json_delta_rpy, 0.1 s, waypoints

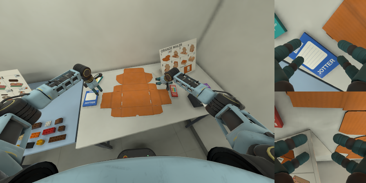R 653 -263 45, 47 0 -88, 0 100 0, 38, tips 19 -27 111, 19 27 112, -19 27 112, -19 -27 112. L 582 279 81, 14 0 -99, -76 -64 -11, 60, tips 19 36 120, 19 -40 124, -19 -39 124, -19 42 127. Base. Head -4 54. Camera 128 -5 651, 59 -4 -81, -7 -100 0

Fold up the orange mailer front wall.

{"right": {"position": {"x": 0.0, "y": -0.1, "z": 0.6}, "rotation": {"roll": 0.5, "pitch": 0.3, "yaw": -0.2}, "thumb": {"thumb_x": 0.0, "thumb_y": -0.5, "thumb_z": 0.1}, "index": {"index_x": 0.0, "index_y": 0.3, "index_z": 0.1}, "middle": {"middle_x": 0.0, "middle_y": 0.3, "middle_z": 0.1}, "ring": {"ring_x": 0.0, "ring_y": -0.3, "ring_z": 0.1}}, "left": {"position": {"x": 10.0, "y": -29.1, "z": 6.3}, "rotation": {"roll": 2.6, "pitch": -1.7, "yaw": -15.5}, "grip": 0.37, "thumb": {"thumb_x": 0.0, "thumb_y": -9.1, "thumb_z": -8.4}, "index": {"index_x": 0.0, "index_y": 12.2, "index_z": -11.8}, "middle": {"middle_x": 0.0, "middle_y": 11.1, "middle_z": -11.9}, "ring": {"ring_x": 0.0, "ring_y": -13.2, "ring_z": -15.0}}, "base": {"forward": 0.3, "left": -0.1, "turn_left": 0.0}, "head": {"pan": -0.5, "tilt": -0.1}}
